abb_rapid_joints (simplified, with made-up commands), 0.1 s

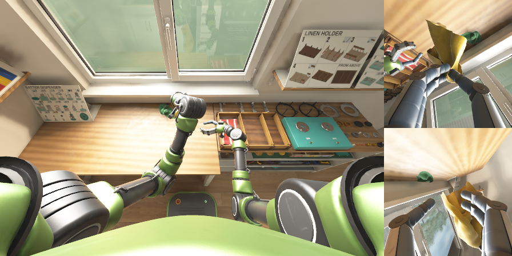R joints 6 -3 97 52 -46 -150, 565 -83 962, 26 91 -32, -91 34 24, 50, tips 0 -34 145, 12 33 147, -12 33 147. L joints -35 18 126 -56 -101 -120, 547 44 1177, 49 -4 -87, 57 76 30, 0, tips 0 8 146, 12 -5 146, -12 -8 148. Torso joints 698. Base. Head 0 58. Camera 103 -1 1690, 53 0 -85, 0 -100 0
T_ROB_R: MoveAbsJ [6.5,-2.8,96.9,51.6,-46.2,-149.8], v10, fine, tool0;
T_ROB_R: g_MoveTo 49.9;
T_ROB_R: Set_thumb [0.0,-34.0,145.3];
T_ROB_R: Set_index [11.5,32.9,146.8];
T_ROB_R: Set_middle [-11.5,33.1,146.6];
T_ROB_L: MoveAbsJ [-35.3,18.2,126.0,-55.6,-100.6,-119.8], v10, fine, tool0;
T_ROB_L: g_MoveTo 0.0;
T_ROB_L: Set_thumb [0.0,8.5,146.3];
T_ROB_L: Set_index [11.5,-4.8,146.2];
T_ROB_L: Set_middle [-11.5,-7.6,147.8];
Set_torso [698.4];
Set_base [0.0,0.0,0.0];
Set_head [-0.1,58.0];

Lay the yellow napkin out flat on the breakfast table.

T_ROB_R: MoveAbsJ [5.3,-4.3,97.3,52.2,-42.6,-146.2], v60, fine, tool0;
T_ROB_R: g_MoveTo 50.1;
T_ROB_R: Set_thumb [0.0,-33.7,145.9];
T_ROB_R: Set_index [11.5,33.3,146.8];
T_ROB_R: Set_middle [-11.5,33.4,146.6];
T_ROB_L: MoveAbsJ [-37.4,18.4,124.4,-62.1,-103.5,-112.6], v300, fine, tool0;
T_ROB_L: Set_thumb [0.0,-23.6,125.7];
T_ROB_L: Set_index [11.5,17.8,133.3];
T_ROB_L: Set_middle [-11.5,19.2,133.1];
